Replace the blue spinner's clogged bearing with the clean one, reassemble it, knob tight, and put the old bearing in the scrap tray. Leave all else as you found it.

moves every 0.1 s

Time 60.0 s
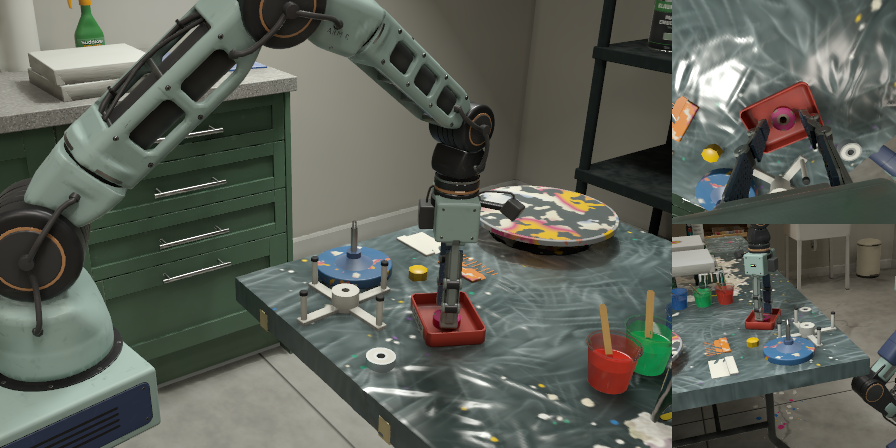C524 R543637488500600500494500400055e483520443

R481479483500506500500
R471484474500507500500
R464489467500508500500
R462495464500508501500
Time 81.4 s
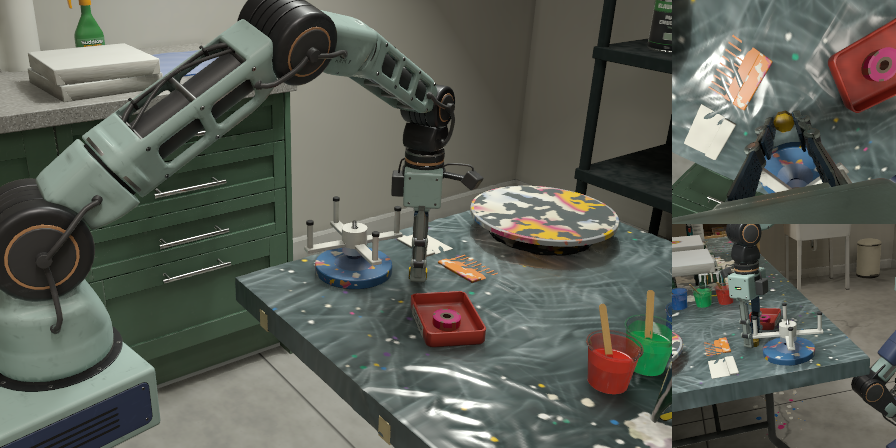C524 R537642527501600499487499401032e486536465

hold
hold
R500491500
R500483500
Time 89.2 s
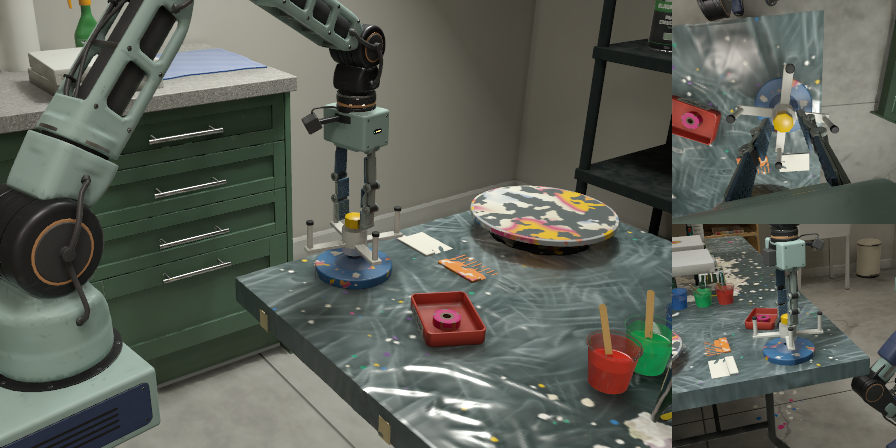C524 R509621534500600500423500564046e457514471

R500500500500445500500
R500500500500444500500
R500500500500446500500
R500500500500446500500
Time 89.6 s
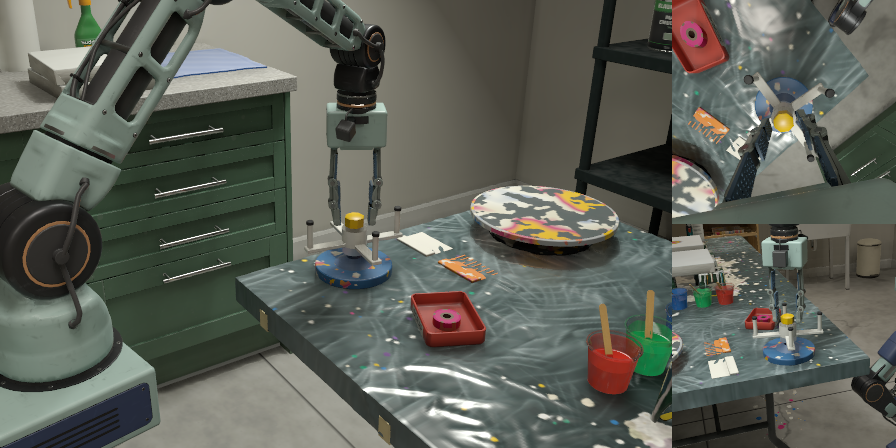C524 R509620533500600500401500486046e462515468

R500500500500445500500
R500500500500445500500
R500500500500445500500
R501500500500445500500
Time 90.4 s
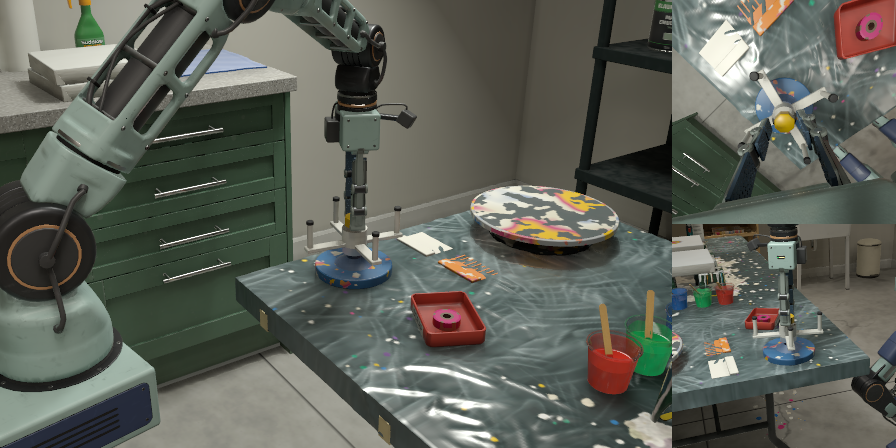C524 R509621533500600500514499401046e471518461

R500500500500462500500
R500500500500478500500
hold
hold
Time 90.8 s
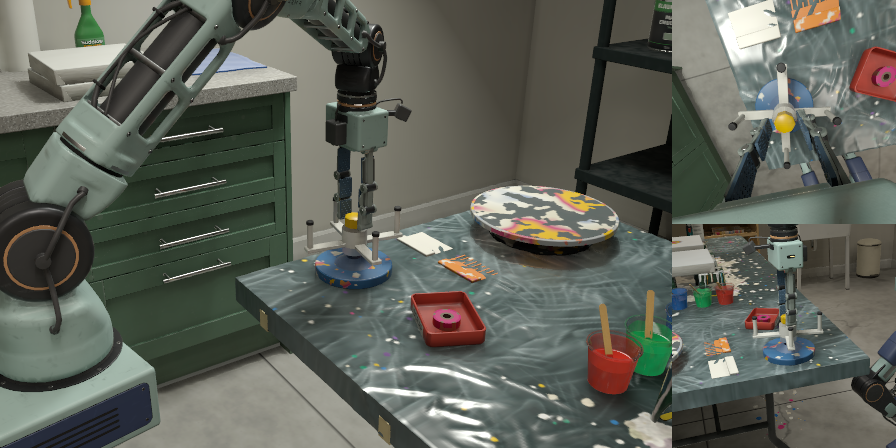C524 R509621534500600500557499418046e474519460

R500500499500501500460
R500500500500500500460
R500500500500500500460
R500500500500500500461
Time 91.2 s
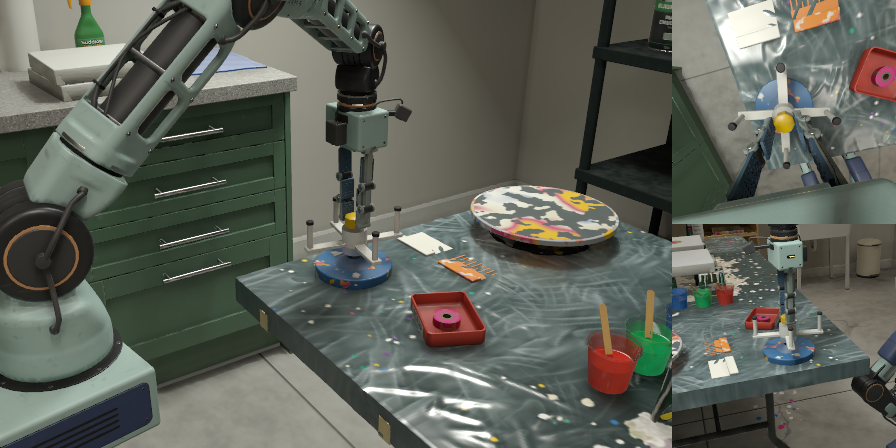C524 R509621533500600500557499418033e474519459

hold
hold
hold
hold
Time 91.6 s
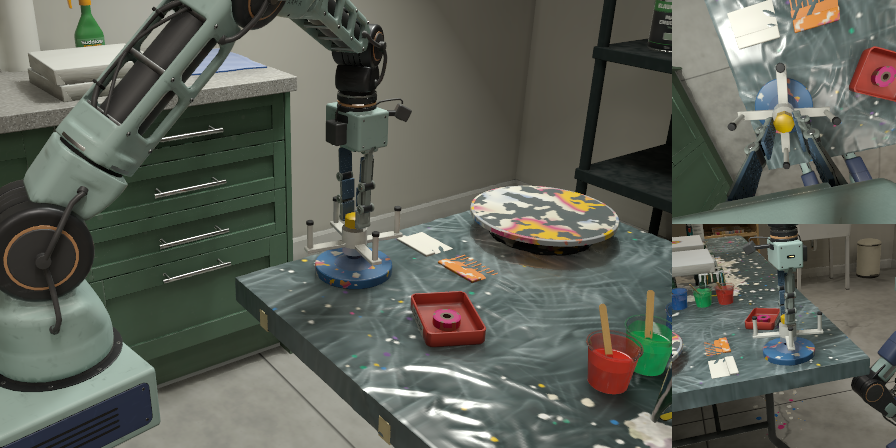C524 R509621533501600500557499418032e474519459

R500500500500517500500
R500500500500536500500
R499500501500546500500
R499500501500552500500
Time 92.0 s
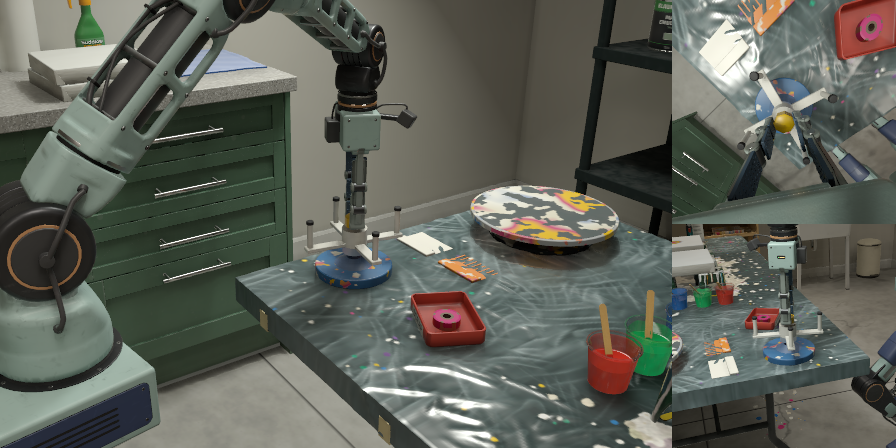C524 R509621533500600499505499400032e471517461

R499500501500554500500
R499500501500555500500
R499500501500555500500
R499500501500556500500
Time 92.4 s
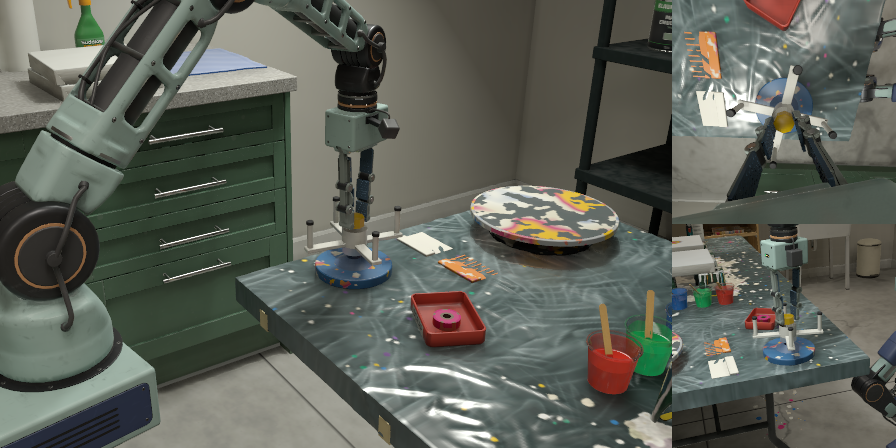C524 R509621533500600499429499429032e466516465

R499500501500555500500
R499500501500555500500
R499500501500555500500
R499500501500554500500
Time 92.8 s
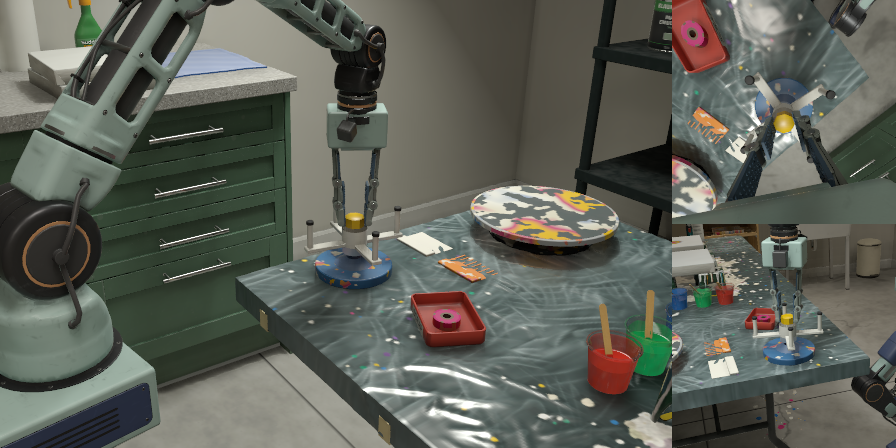C524 R509621533499600500400499505032e461515468

R500500501500555500500
R500500501500555500500
R500500501500555500500
R500500501500556500500
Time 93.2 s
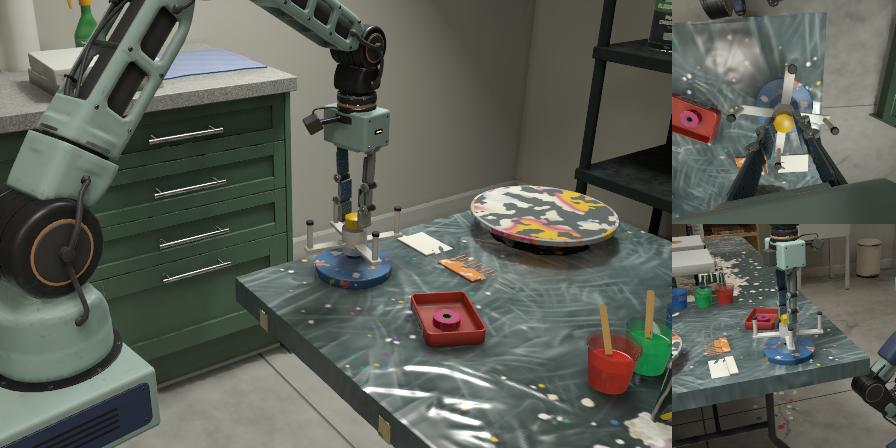C524 R509621533499600500437499578032e457515472

R500500501500556500500
R500500501500554500500
R500500501500554500500
R500500501500554500500
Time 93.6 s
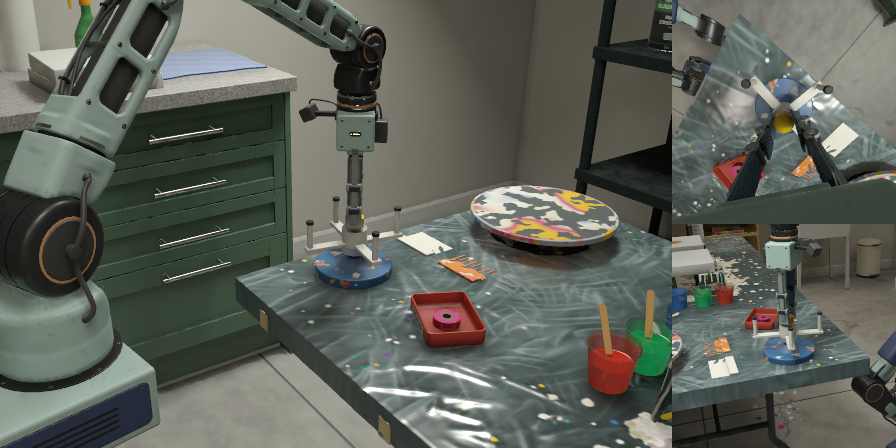C524 R509621533500600501515500599032e452515476

R500500500500555500500
R500499500500556500500
R500499500500554500500
R500499500500555500500
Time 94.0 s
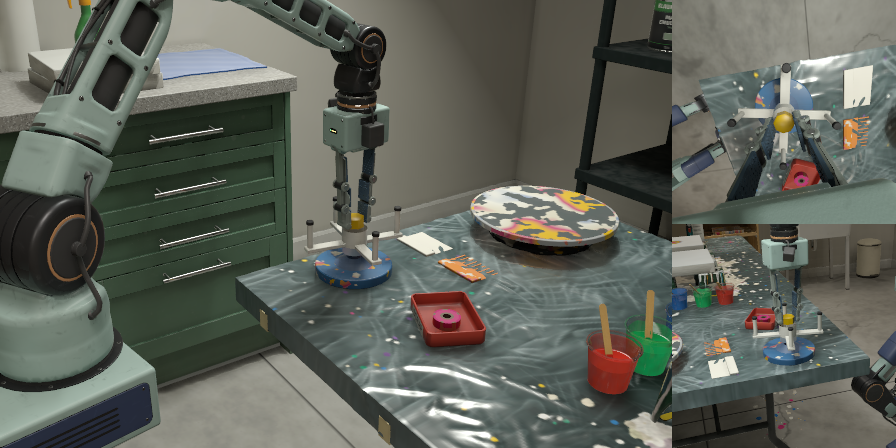C524 R509621534500600501583500555032e448516479

R500499500500556500500
R500499500500555500500e487505513
R500499500500548500500
R500499500500540500515
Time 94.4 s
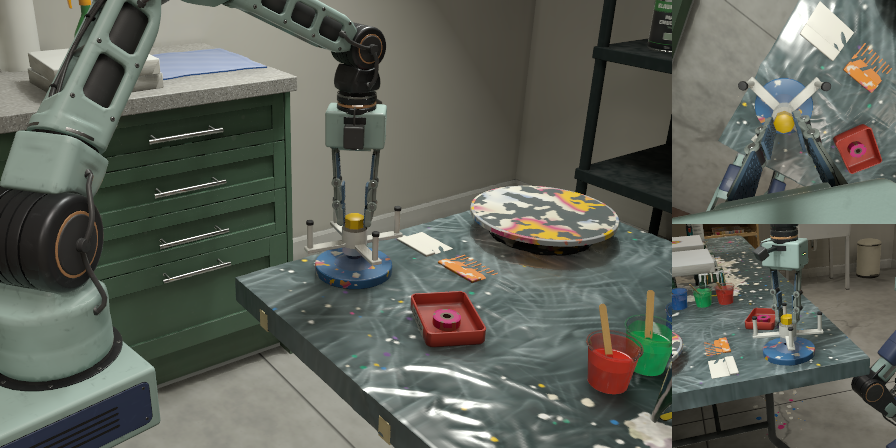C524 R509621534500600501598500481032e443518484

R500499500500524500514
hold
hold
R500500500500497500500
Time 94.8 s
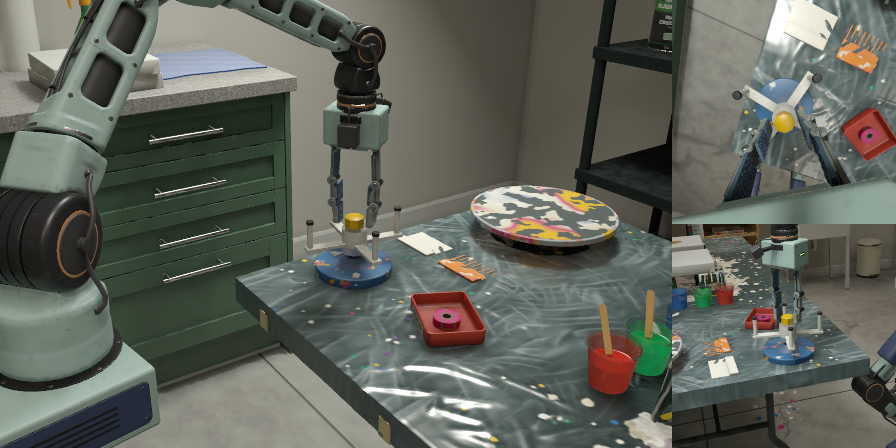C524 R509620534501600501595500468046e442519485

R500500500500485500500
R500500499500470500500
R500500500500457500500
R501500500500448500500
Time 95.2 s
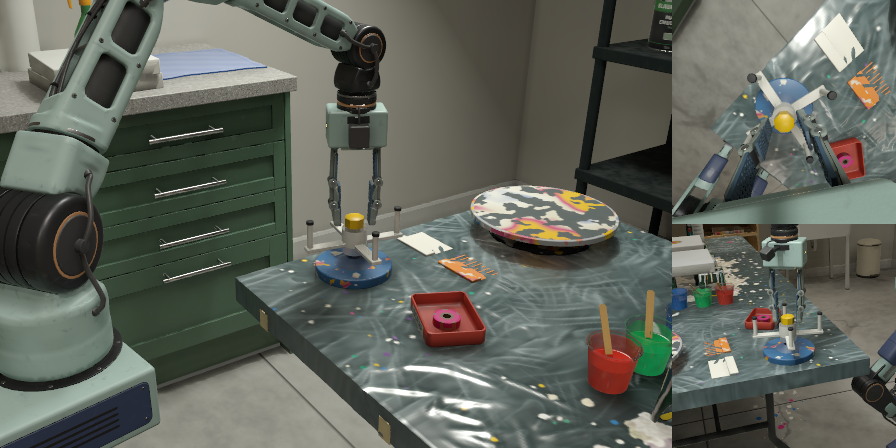C524 R509620534500600501600500508046e444517483

R500500500500445500500
R500500500500445500500
R500500500500445500500
R500500500500444500500
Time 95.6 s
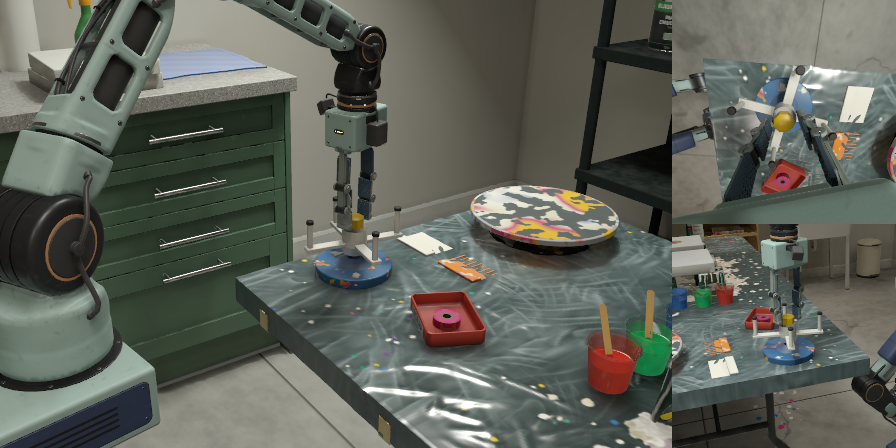C524 R509621534500600501552500586046e449516479

R500500500500446500500
R500500500500445500500
R500500500500446500500
R499500500500445500500
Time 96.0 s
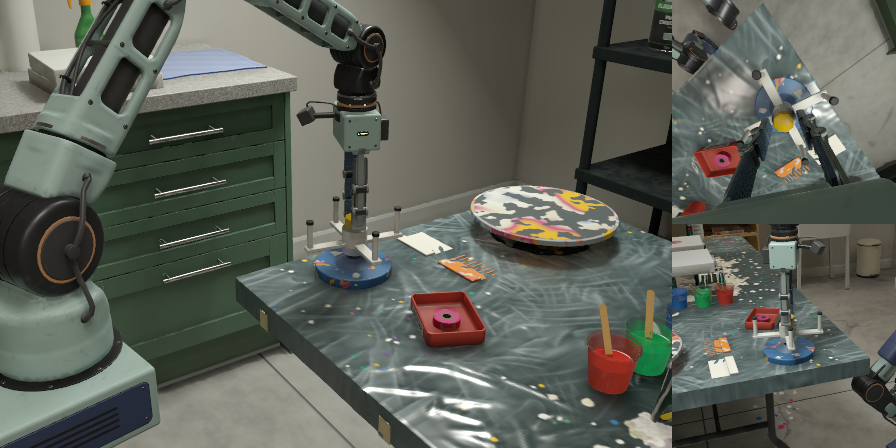C524 R509621533500600500472500596046e453515475

R499500500500445500500
R500500500500444500500
R500500500500445500500
R500500500500446500500
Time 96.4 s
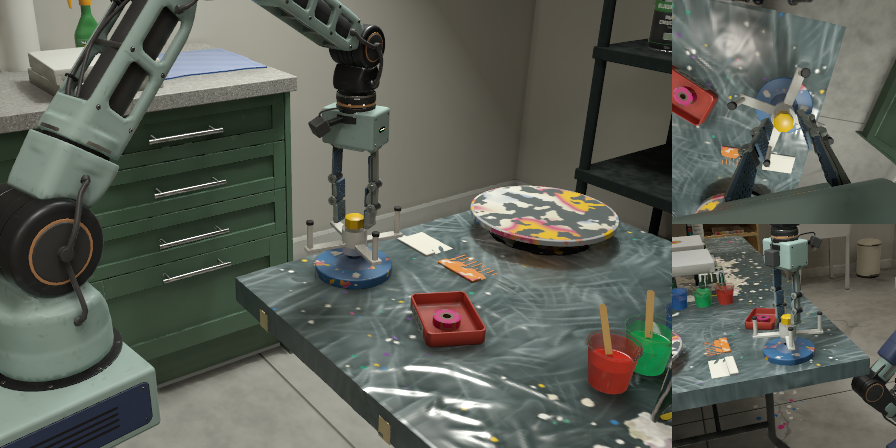C524 R509621533500600500410500543046e458514471

R500500500500446500500
R500500500500444500500
R500500500500446500500
R500501500499446500500
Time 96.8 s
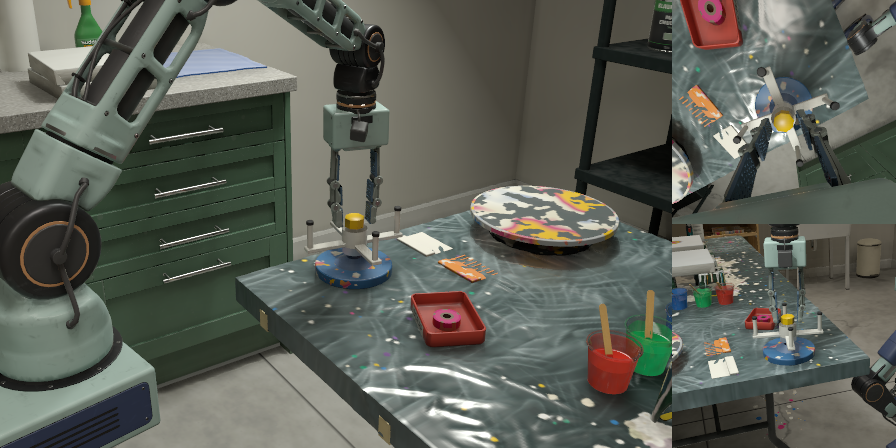C524 R509621533500600500408500461046e462515467

R500501500499445500500
R500500500500445500500
R500499500501445500500
R500500500500446500500
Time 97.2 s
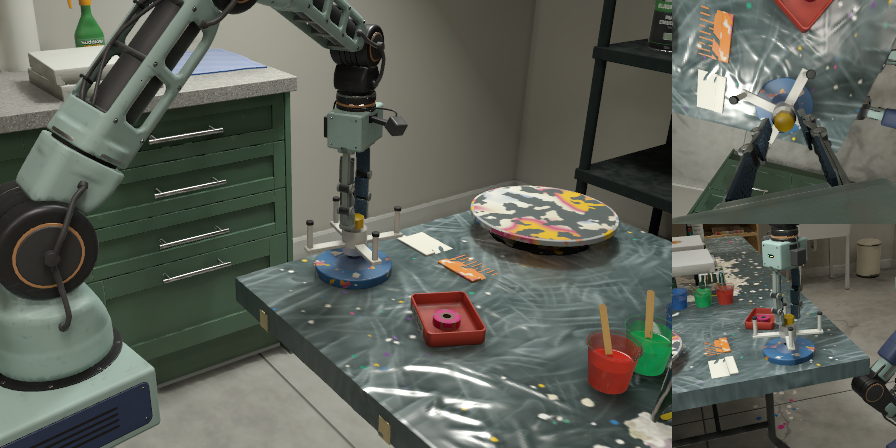C524 R509620533501600500467500406046e467516464

R500500500500445500500
R500500500500446500500
R500500500500453500500
R500500500500463500500
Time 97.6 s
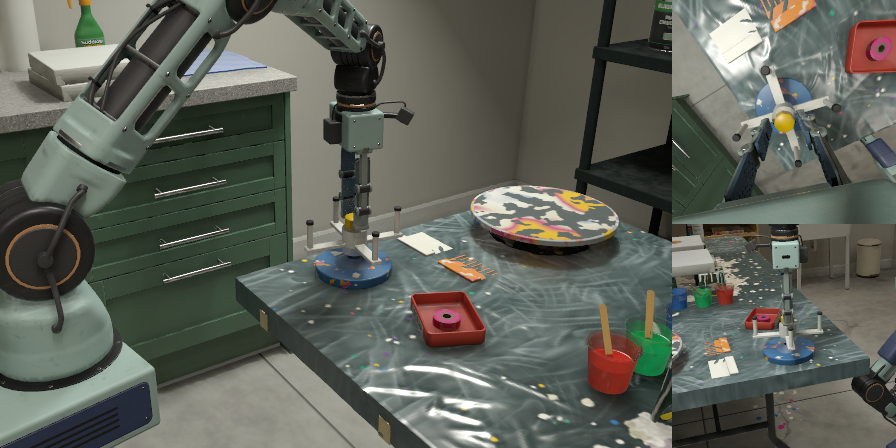C524 R509621534501600500540500409046e472517460

R500500500500478500500
hold
hold
R500500500500500500460
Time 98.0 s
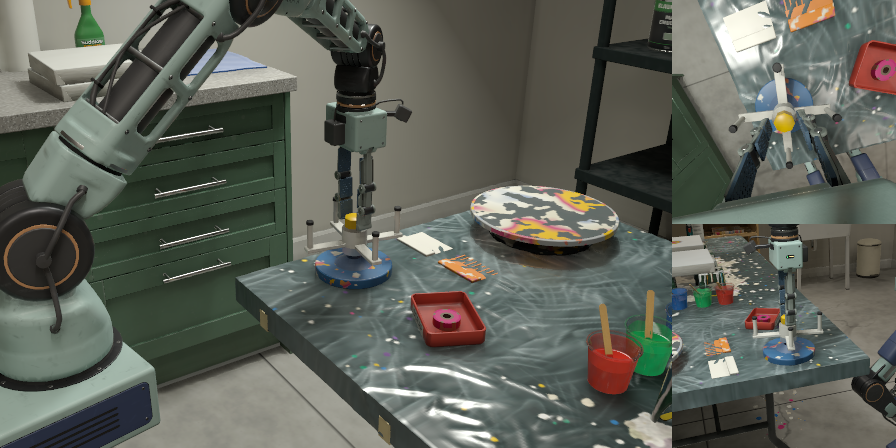C524 R509621533501600500552500414045e473518460

R500500500500500500460
R500500500500500500460
R500500501500501500467
hold
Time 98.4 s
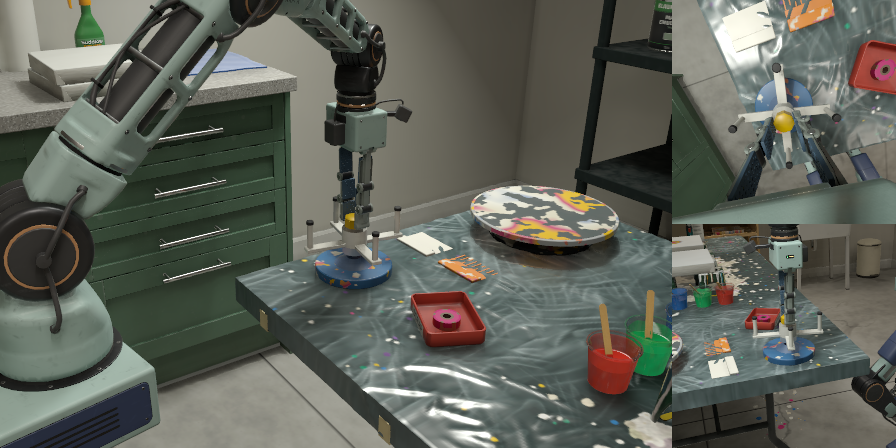C524 R509621533501600500551499414032e473518460

hold
hold
hold
R500500501500515500500
R500500500500532500500
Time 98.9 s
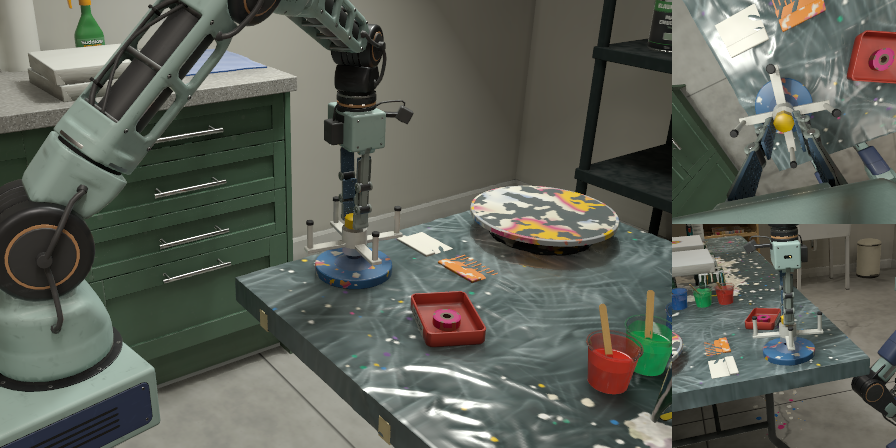C524 R509621533501600500537499407032e472518460

R500500500500544500500
R499501500500551500500
R499501500500554500500
R499501500500556500500
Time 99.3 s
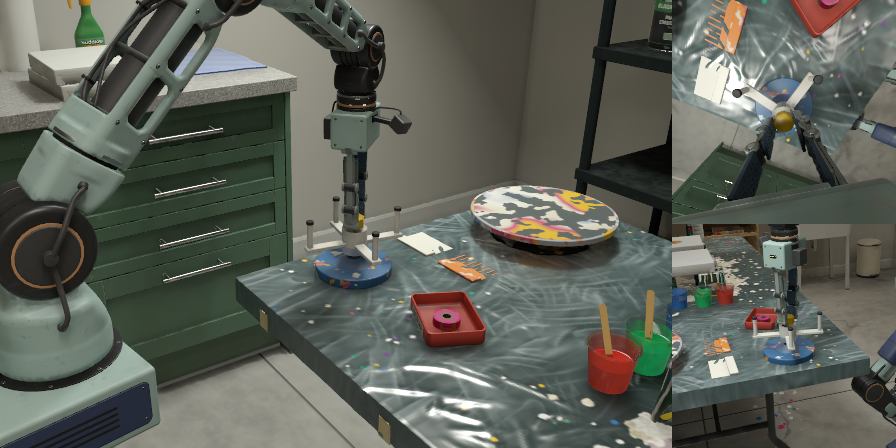C524 R509621533500600499461500408032e468516463

R499501500500555500500
R499501500500554500500
R499500500500556500500
R499500500500555500500
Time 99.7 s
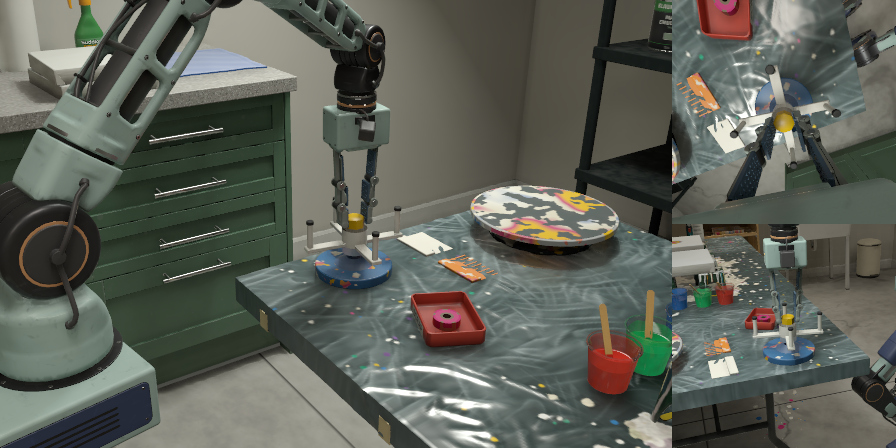C524 R509621533500600499405500468032e463515467

R499500500500555500500
R499501500500554500500
R499501500500555500500
R499501500500556500500
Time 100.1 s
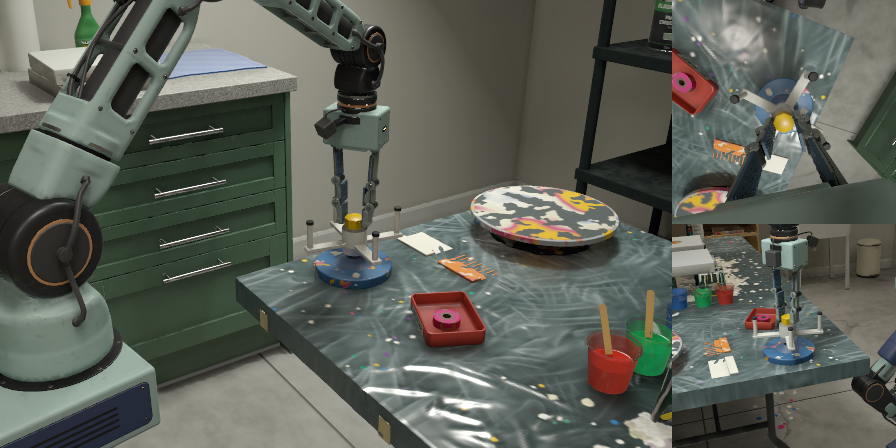C524 R509621533499600500413500549032e459515470

R499501500500554500500
R499500500500554500500
R499500500500555500500
R499500500500555500500
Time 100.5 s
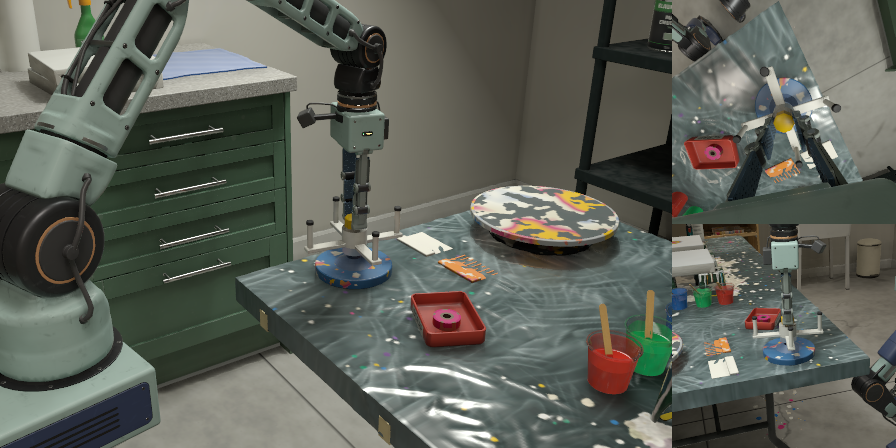C524 R509621533499600500478499597032e454515474

R499500500500554500500
R499500500500554500500
R499501500500555500500
R499501500500555500500
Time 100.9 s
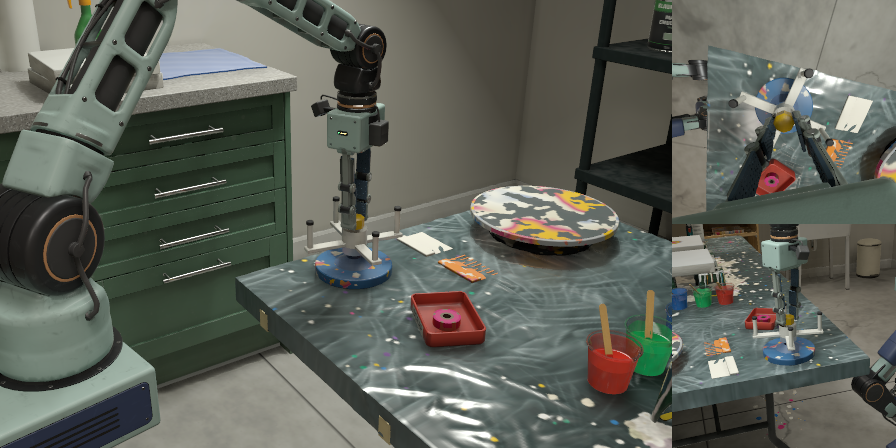C524 R509621533500600501548499588032e450515478

R499501500500555500500
R499501500500556500500
R499501501500556500500
R499500501500553500500
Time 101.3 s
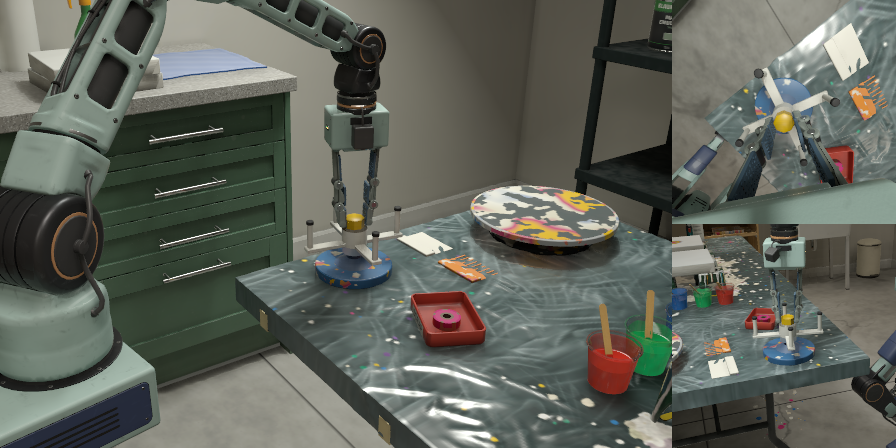C524 R509621533501600501599499512032e446517482

R499500501500546500500
R499500501500537500515
R499500501500522500514
hold
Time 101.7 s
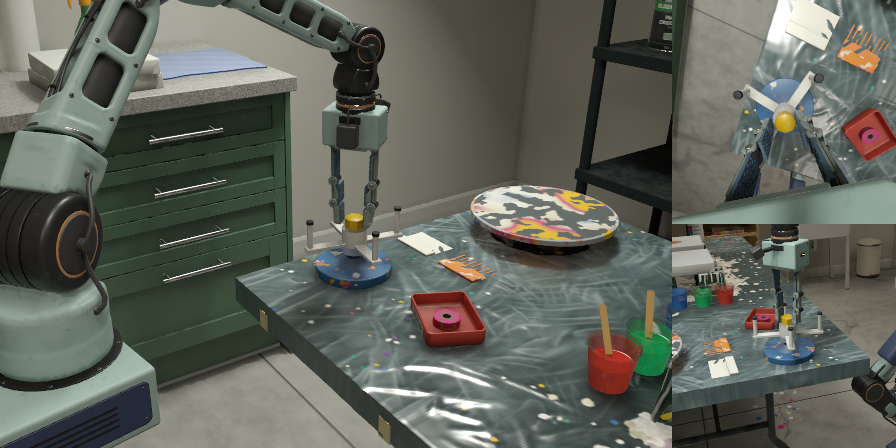C524 R508621534501600501594500467043e442518485

hold
R501500499500497500500
R501500499500484500500
R500500500500469500500
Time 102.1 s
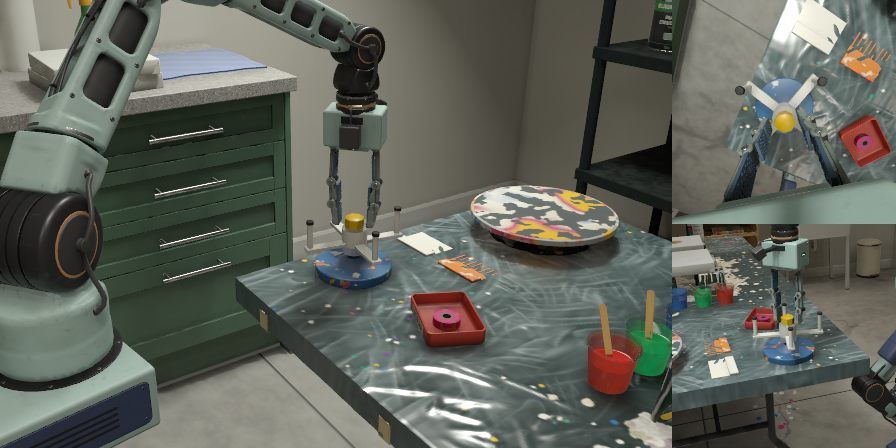C524 R509621534501600500597500477046e443518484

R500500500500457500500
R500500500500449500500
R501500499500446500500
R501500500500444500500
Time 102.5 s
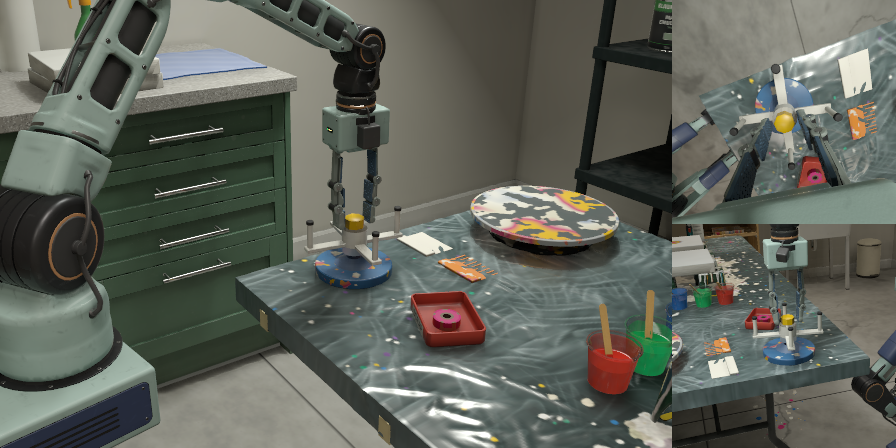C524 R509621533500600501582499557046e447516480

R500500500500446500500
R500501500500445500500
R500500500500445500500
R500500500500446500500
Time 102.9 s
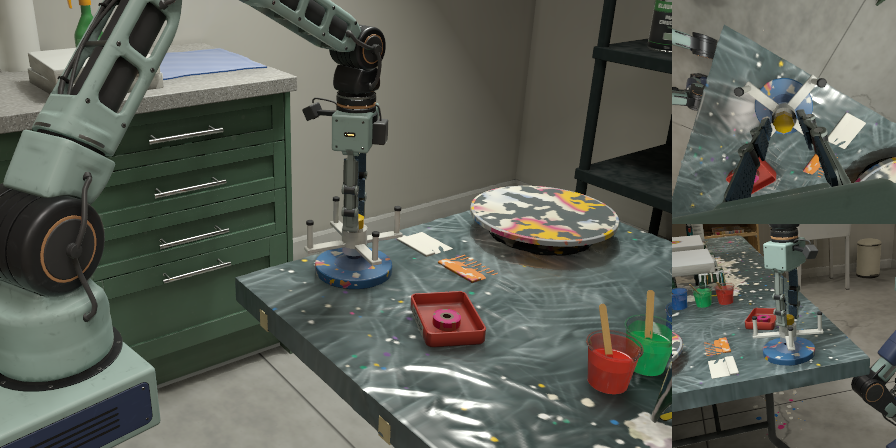C524 R509621534500600501513499599046e452515476

R500500500500445500500e507499493
R500500500500445500500
R500500500500445500500
R500500500500445500500
